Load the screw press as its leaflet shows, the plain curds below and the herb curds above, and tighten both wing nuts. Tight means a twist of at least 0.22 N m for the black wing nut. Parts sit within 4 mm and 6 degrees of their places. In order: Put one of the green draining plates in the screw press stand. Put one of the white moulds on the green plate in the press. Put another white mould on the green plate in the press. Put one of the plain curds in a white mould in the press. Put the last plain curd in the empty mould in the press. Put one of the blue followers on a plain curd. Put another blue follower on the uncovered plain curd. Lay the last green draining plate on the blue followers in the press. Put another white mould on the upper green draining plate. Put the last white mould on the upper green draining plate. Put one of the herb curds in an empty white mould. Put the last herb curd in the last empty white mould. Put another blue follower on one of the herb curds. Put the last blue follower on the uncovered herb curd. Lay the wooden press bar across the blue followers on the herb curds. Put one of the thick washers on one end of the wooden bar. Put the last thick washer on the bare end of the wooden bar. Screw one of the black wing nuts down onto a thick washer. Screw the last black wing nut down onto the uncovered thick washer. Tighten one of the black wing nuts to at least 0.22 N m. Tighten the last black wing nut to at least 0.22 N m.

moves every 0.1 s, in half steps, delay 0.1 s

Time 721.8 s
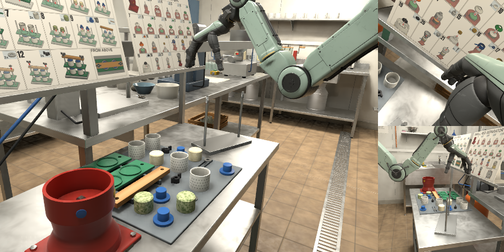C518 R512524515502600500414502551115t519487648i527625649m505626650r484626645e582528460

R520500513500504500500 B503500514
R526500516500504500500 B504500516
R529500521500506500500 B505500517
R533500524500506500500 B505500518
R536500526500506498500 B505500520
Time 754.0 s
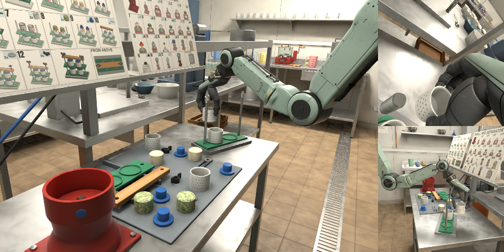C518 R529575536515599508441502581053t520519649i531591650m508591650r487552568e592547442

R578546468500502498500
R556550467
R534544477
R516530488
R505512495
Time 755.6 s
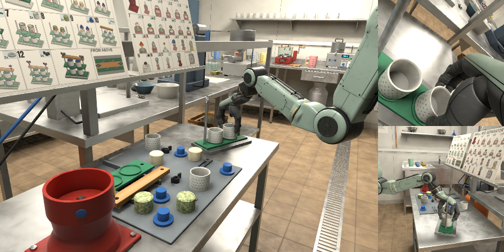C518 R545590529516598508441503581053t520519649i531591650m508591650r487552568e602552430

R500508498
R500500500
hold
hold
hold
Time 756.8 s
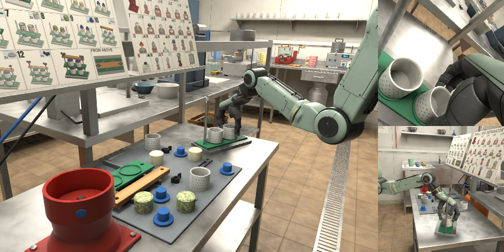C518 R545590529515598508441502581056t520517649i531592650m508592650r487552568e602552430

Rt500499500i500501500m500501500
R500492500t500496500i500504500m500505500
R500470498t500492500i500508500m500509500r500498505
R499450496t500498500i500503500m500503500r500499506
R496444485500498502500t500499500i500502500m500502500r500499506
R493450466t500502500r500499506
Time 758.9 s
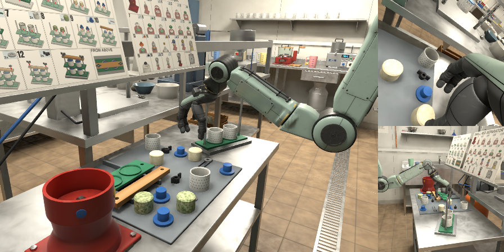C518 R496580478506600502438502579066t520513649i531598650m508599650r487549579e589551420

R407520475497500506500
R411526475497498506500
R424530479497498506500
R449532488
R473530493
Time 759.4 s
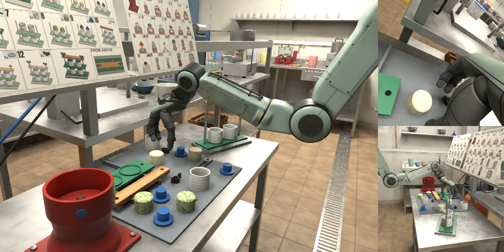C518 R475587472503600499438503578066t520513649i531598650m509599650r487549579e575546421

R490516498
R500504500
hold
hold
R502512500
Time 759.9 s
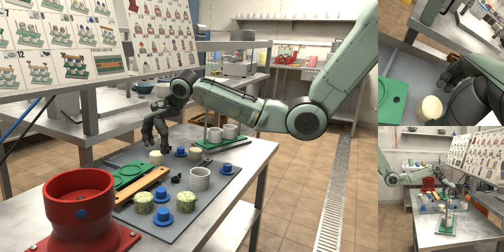C518 R472589471502600499438502578066t520513649i531598650m508599650r487549579e575546421

R502524500t500502500i500498500m500498500
R502528500t500506500i500495500m500495500
R500526498t500509500i500491500m500491500
R500516498t500511500i500490500m500490500
R500504500t500511500i500489500m500489500
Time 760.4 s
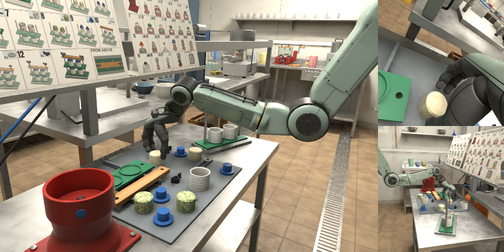C518 R473596471502600499438502578052t520520649i531592650m508592650r487549579e576547421

Rt500508500i500495500m500495500
Rt500499500i499500500m500499500
Rt500504499i499499499m500498499r500500499
Rt500507498i499497499m500497498r500500496
hold
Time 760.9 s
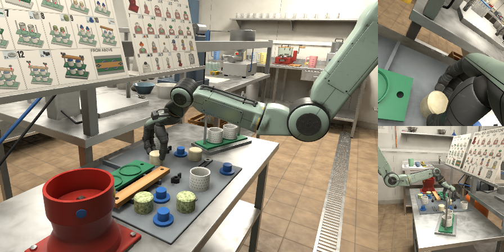C518 R473596471502600499438502578044t520524649i531587650m509587650r487549578e576547421

Rt500508499i500495500m500495499r500500496
R500496500r500500497
R503480507r500500497
R509464518t501508499r500500497
R520452542r500501497
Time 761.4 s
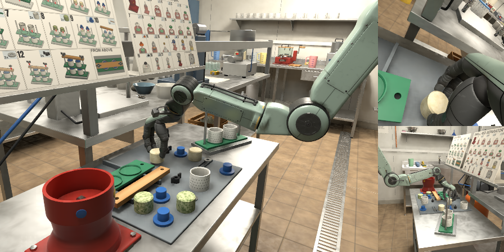C518 R474592473502600499438502578043t519524649i531586650m509586650r487549572e576547422

R530444564
R534440577500502500500r500501497
R535444583
R539452585
R540460588500502498500r499502499
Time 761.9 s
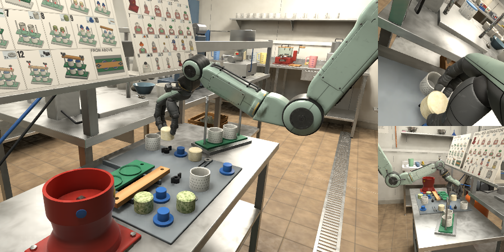C518 R483577494502600499438502579043t520524649i531586650m509586650r487550568e576545430

R544470590
R548478593500502500500
R552482590500502500500
R557482584
R565484575502502500500
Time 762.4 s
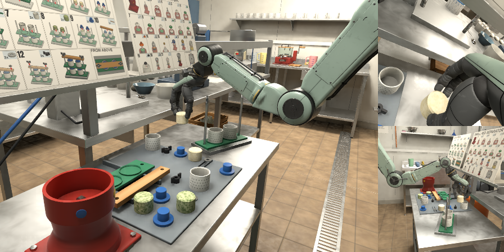C518 R499570521502600499440502580043t520524649i531586650m509586650r486552568e578542442

R573488565
R582498534500502500500
R587508502
R584520471500502498500
R575526451500502498500
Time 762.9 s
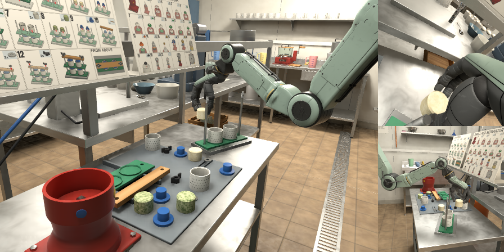C518 R522572523502600499441502581043t520524649i531586650m509586650r486552568e590547440

R554528452
R534524465
R515516480
hold
hold
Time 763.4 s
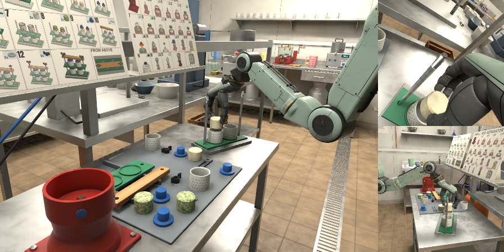C518 R528576517502600499441502581043t520524649i531586650m509586650r486552568e598551431

R500498500
hold
R500500500498500502500
R500506500497500504500
R500516500497500504500
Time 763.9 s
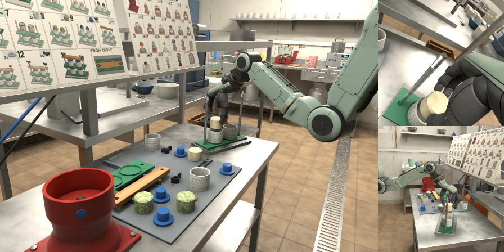C518 R528577517501600498441502581043t520524649i531586650m509586650r486552568e598551431

R500528498
R502532500
R502532500
R500520500
hold
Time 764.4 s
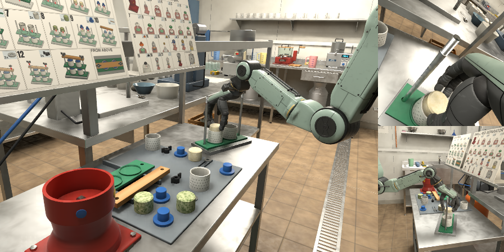C518 R528584517501600497441503581043t520524649i531586650m509586650r486552568e600552429

hold
Rt501506499i499497499m500497499
R500500500500498500500t500502500i500499500m500499500
Rt500499500i500501500m500501500
hold
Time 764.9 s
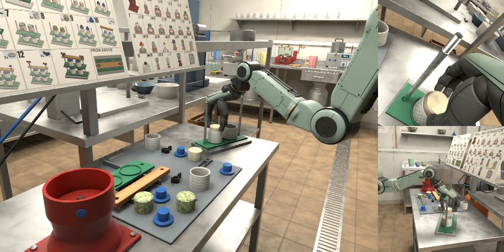C518 R528584517501600497440502580045t520522649i531586650m509586650r486552568e600552429

Rt500499500i500501500m500501500
R500498498t500501500
R504480490500502498500t500498500i500502500m500502500
R509462479500506498500t500495500i500507500m500506500r500498504
R522456455501512496500t500492500i500510500m500509500r501497507
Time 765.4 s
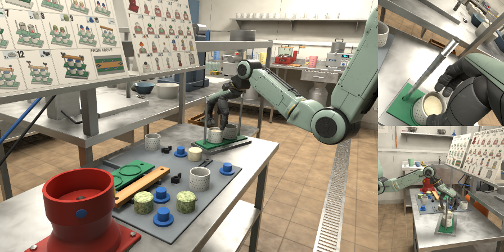C518 R530579513501600498443503582053t520519649i531592650m509591650r486550570e600552428

R530462428503520492500t500492500i500509500m500509500r501497508
R524474415504524490500t500496500r500499506
R508488412502524490500r500500505
R479502420502522490500r500500503
R450514431502522490500
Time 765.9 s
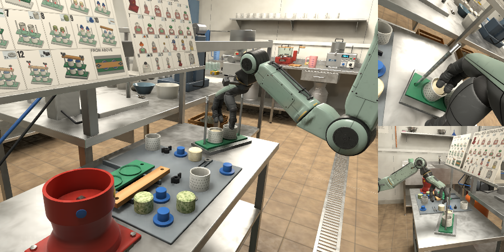C518 R531574491509600500463503593066t520513649i531599650m509598650r487548579e604555417

R428526448502524490500
R413534461504524490500
R411540471503524492500
R421544477501522492500
R444544485501514496500
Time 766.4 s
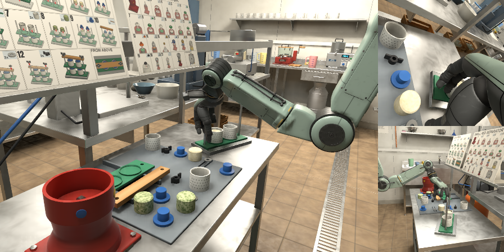C518 R511584483517599500484502599066t520513649i531599650m509598650r487548579e587551419

R469538491
R488522496
hold
R500500500
R500500500500500500500
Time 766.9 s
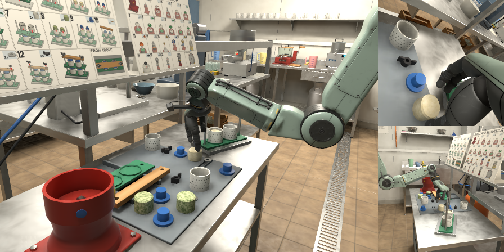C518 R507589481517599500486502599066t520513649i531599650m509598650r487548579e585550419

R500502500
R500514498
R500526498t500502500i500498500m500498500
R500530498t500505500i500495500m500494500
R500526498t500509500i500492500m500491500
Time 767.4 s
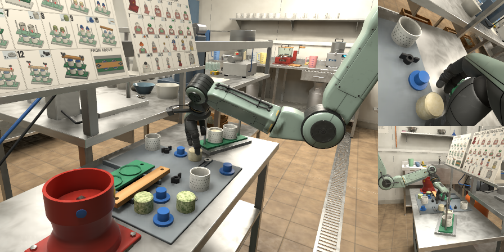C518 R507595481517598500486502599059t520516649i531595650m509595650r487548579e585551419

R500516500t500511500i500490500m500490500
Rt500511500i500489500m500490500
Rt500508500i500494500m500495500
Rt500499499i499498499m500499499
Rt500504499i499497499m499498499r500500499
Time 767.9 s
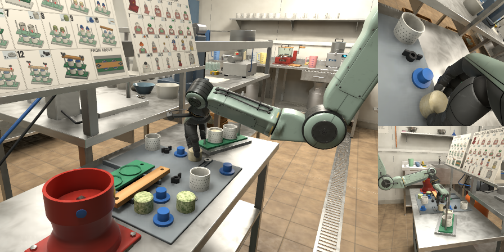C518 R507596481517599500486502599044t520523649i531587651m509587650r487548579e586551419

Rt500507499i499496499m499496499r500500496
Rt500508499
Rt500509499i500495499m500496499r500500496
R500494500r500500497
R506476501500498500500r500500497
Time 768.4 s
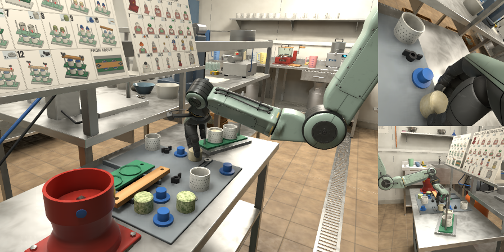C518 R507596481517599500486502599043t519524649i531586650m508586650r487549574e586551419

R517456505500496500500m500496499r500501497
R542444513500492500500
R567442521500488500500t501508499r500501497
R580446529500484500500
R585454536500484498500r500501497
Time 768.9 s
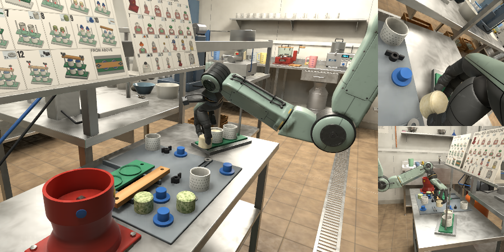C518 R523580487516599502474502597043t519524649i531586650m508586650r487550569e595553418

R580460545500484498500
R570464558500484498500
R555466572500484498500r500501499
R543466584500484500500
R533476593500484500500
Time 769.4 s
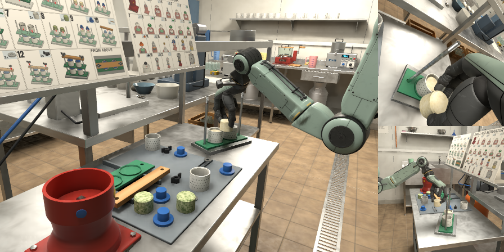C518 R539570506516599504459503591043t519524649i531586650m508586650r487551567e601554421

R527488596500484498500
R525504593502484498500
R522518587502486500500
R516528561
R508530536502498500500
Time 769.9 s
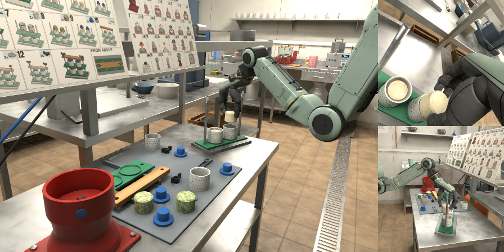C518 R545574528516599506449503586043t519524649i531586650m508586650r487551567e599551433

R502520514
R500506502
hold
R500500498
hold
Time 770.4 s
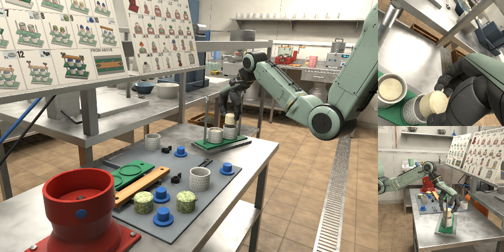C518 R545576529516598507449502586043t519524649i531586650m508586650r487551567e599551433

R498504498
R498508498500500498500
R498518498
R498526500
R500530500
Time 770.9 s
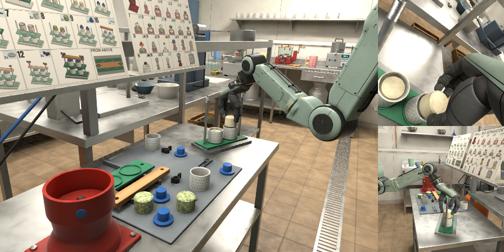C518 R545581529517598507449503586043t519524649i531586650m508586650r487551567e600551432

R500528500
R500516500500500500500
hold
hold
R500500500500498500500t501507499i499497500m500497499
Rt500502500i500499500m500499500
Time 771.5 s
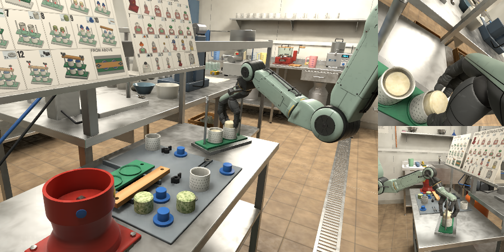C518 R545584529517598507448503585043t519524649i531586650m508586650r487551567e600552431

Rt500499500i500501500m500501500
hold
Rt500499500i500501500m500501500
R498496498t500501500
R496482489i500501500m500501500r500499504
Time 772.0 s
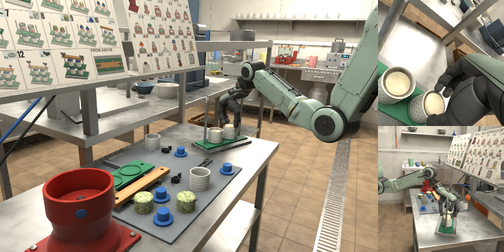C518 R545584529517598507448503585045t519522649i531587650m508587650r487551567e600552431

R492466474500502500500r500498506
R486464447500504502500t500501500r500499507
R480470424498508502500r500499507
R474476409498510502500r500499506
R469482402497508504500i499500500r500499504
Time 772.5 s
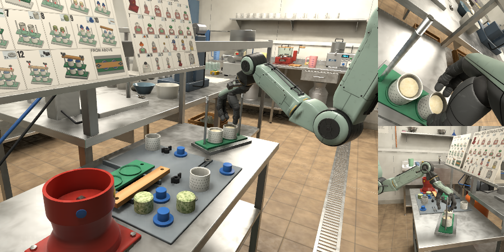C518 R540575513516599506453502588045t520524649i531588650m508588650r487549577e601553424

R468490401497508504500
R465496403497510504500r500500501
R461506404497510504500
R454514407497510504500
R450520411495508503500
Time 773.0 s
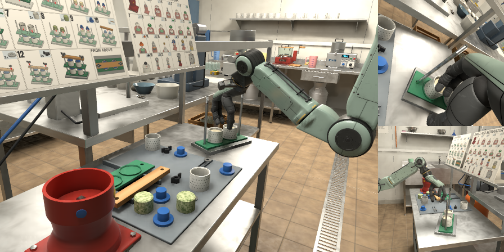C518 R530575486512599504461501592045t520524649i530588650m508588650r487549579e605555414

R445522414495508503500
R445520414497510504500
R443514414497510504500
R443510414497508504500
R445506416497508504500
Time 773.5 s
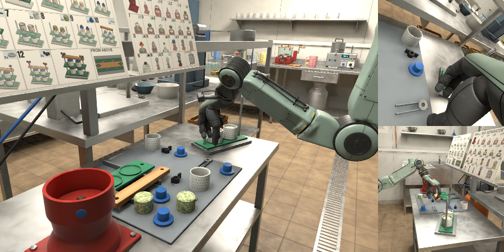C518 R514580462509600502469501595045t520524649i530588650m508588650r487549579e600555411

R445506416497508504500
R443506416495508503500
R441510415495510503500
R441514415497510504500
R441518417497508506500
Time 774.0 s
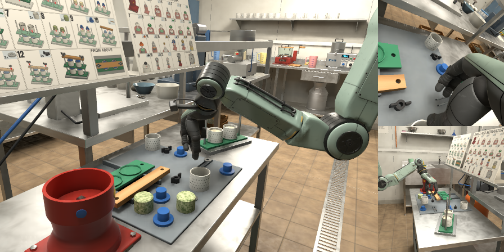C518 R500582440506600500477501597045t520524649i530588650m508588650r487549579e588552407

R440520419497508506500
R444522422497508504500
R449528427497508504500
R460532447
R475530468
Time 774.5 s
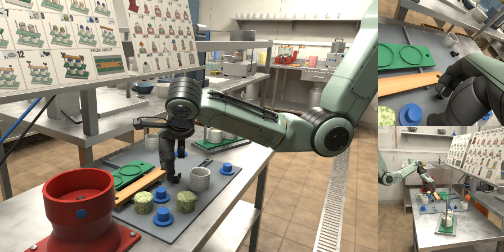C518 R484589419503600499485502599045t520524649i530588650m508588650r487549579e575547400

R490516486498500502500
R498504498
hold
R500500500
R500502500
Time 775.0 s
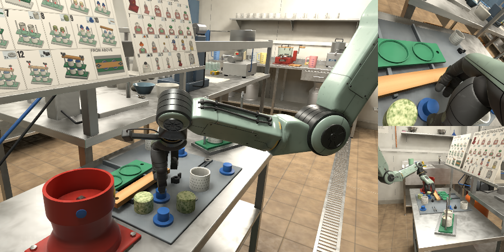C518 R482592416502600498485502599045t520524649i530588650m508588650r487549579e574547400

R500512498
R500524498t500503500i500498500m500498500
R500528500t500506500i500494500m500494500
R500526500t500509500i500491500m500491500
R500516500t500511500i500490500m500489500
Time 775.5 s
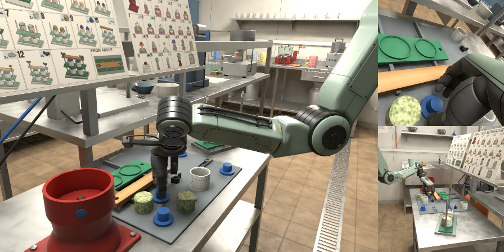C518 R482598416502600498485502599034t520529649i530582650m508583650r487549579e575547400

Rt500511500i500494500m500494500
Rt500505500i500494500m500494500
Rt500502499i500498500m500498499
Rt500505498i500496499m500496498r500500498
Rt501510497i499496498m500495497r500500496
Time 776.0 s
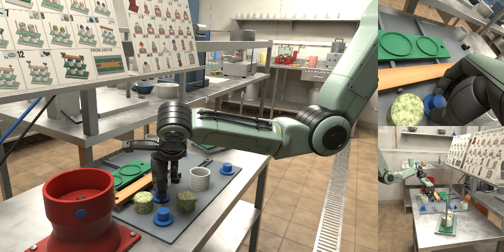C518 R482598416502600498485502599023t520534649i531576651m508577650r487549579e575547400

Rt501511497
Rt501512497i499495498m500494498r500500497
R500496500r500500497
R503480507i500494499r500500497
R509462518500498500500r500501497
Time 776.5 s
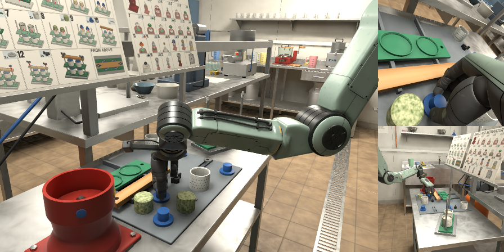C518 R482597416502600498485502599022t520535649i531576650m508576650r487549573e575547400

R521452542500494500500i499494499r500501497
R532448564500490500500
R540448576500490500500r500501497
R543452582500488500500
R547462585500488498500
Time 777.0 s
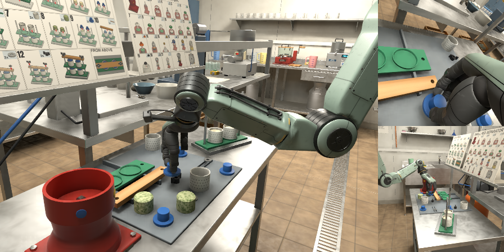C518 R492581436502600497475503597021t520535649i531576650m508576650r487551569e584551406

R551472585502488498500r500501499
R554480588502488500500
R558486589502488500500
R563490585502488500500
R566490582502490500500
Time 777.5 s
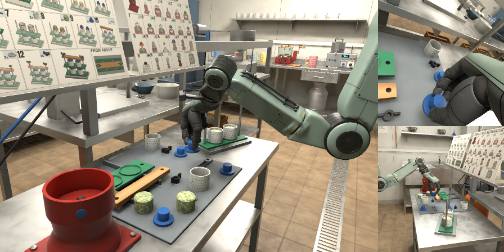C518 R509577460502600498463503593021t520535649i531576650m508576650r487551568e598554411

R570486578502490500500
R571482574502488500500
R569480576500488498500
R564480579500488498500
R559484585502488500500
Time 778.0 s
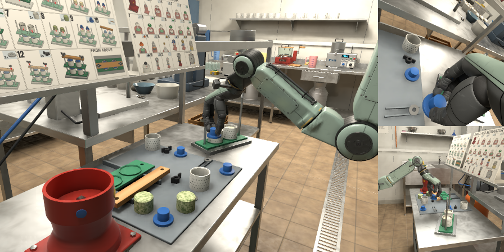C518 R528572482502600498452503588021t520535649i531576650m508576650r487551568e607555413

R550488589502490500500
R533496597502490498500
R514508602502488498500
R494522600502488500500
R479530590502490500500
